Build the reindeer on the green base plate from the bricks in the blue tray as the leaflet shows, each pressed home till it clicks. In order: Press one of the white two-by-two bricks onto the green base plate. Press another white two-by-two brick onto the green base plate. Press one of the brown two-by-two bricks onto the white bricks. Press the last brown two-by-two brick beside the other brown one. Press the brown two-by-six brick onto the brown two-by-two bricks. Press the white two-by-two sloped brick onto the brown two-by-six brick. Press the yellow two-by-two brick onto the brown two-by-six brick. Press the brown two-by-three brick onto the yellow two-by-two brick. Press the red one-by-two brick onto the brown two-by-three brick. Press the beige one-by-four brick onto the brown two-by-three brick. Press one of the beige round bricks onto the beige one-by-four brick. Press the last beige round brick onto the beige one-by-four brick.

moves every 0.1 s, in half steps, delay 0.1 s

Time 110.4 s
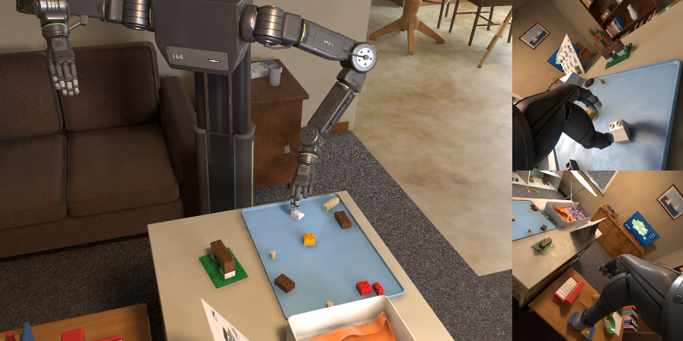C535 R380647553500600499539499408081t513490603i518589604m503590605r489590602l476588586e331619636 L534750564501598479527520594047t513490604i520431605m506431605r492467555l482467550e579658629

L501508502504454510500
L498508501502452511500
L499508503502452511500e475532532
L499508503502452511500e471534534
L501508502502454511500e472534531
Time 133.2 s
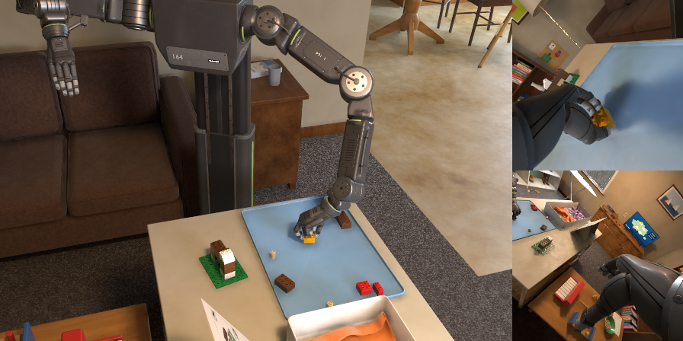C535 R380648553500600500539500408081t513490603i518589604m503590605r489590602l476588586e331619636 L541758534501600500600499503026t513480604i520441605m505441605r492466548l483468545e570658578

L425438480501484502500
L399452473501480502500
L381466467500478500500
L376472461498476501500
L374472460499474503500e468498452
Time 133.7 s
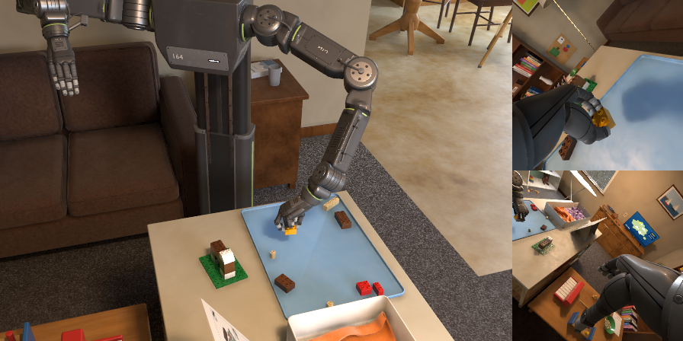C535 R380648553500600500539500408081t513490603i518589604m503590605r489590602l476588586e331619636 L523747529501600501599499515026t513480604i520441605m505441605r492466548l483468545e572652577

L374470460499474503500e463490443
L374466460499474503500
L376466461500474500500
L378470462500472500500
L379478464500472500500
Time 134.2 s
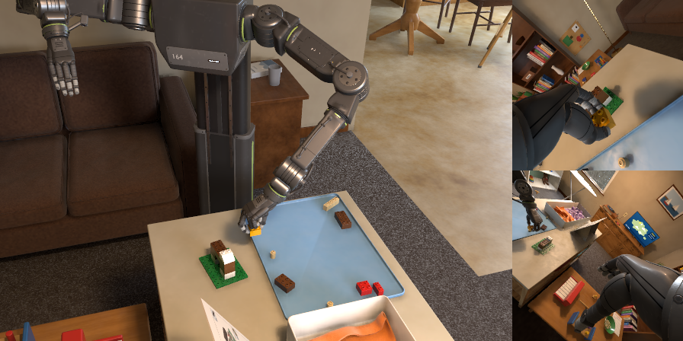C535 R380648553500600500539500408081t513490603i518589604m503590605r489590602l476588586e331619636 L497740520500600500594499533026t513480604i520441605m505441605r492466548l483468545e564651565

L386494467499476503500
L397508469499480503500
L426524479
L455532488500492500500
L481532495
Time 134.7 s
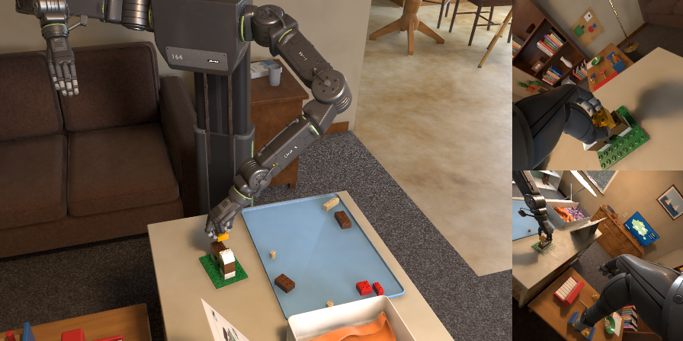C535 R380648553500600500539500408081t513490603i518589604m503590605r489590602l476588586e331619636 L476740514500600501589500546026t513480604i520441605m505441605r492466548l483468545e550652554

L493524500
L498514501498498501500
hold
hold
hold
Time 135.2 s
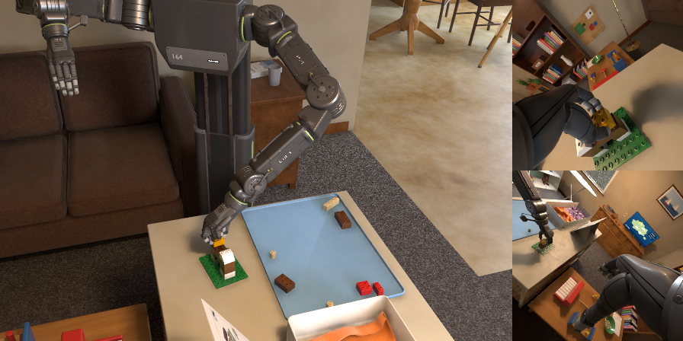C535 R380648553500600500539500408081t513490603i518589604m503590605r489590602l476588586e331619636 L474744513499600501588500547026t513480604i520441605m505441605r492466548l483468545e547656553

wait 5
L504500502
hold
hold
hold
hold
L500506504
L502512508
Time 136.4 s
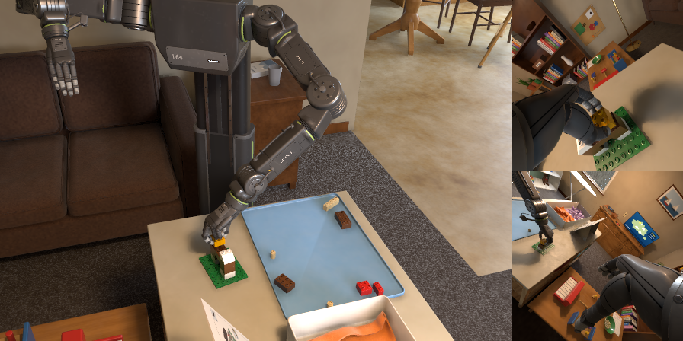C535 R380648553500600500539500408081t513490603i518589604m503590605r489590602l476588586e331619636 L475744513499600500588500547026t513480604i520441605m505441605r492466548l483468545e547656554

L502514508
L501514506
hold
L498506501
L499504498
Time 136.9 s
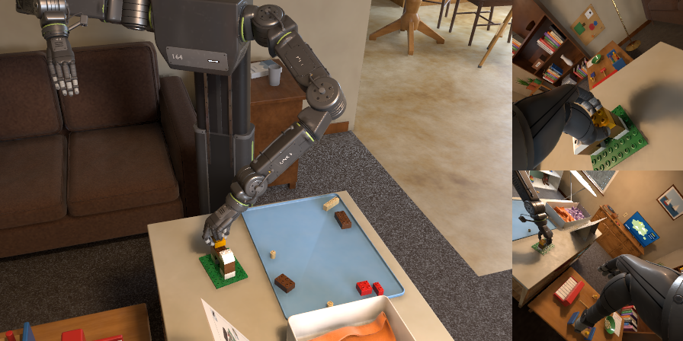C535 R380648553500600500539500408081t513490603i518589604m503590605r489590602l476588586e331619636 L475746514499600500588501547026t513480604i520442605m505441605r492466548l483468545e547657554

hold
L498504497
L498504497
L498504497
hold
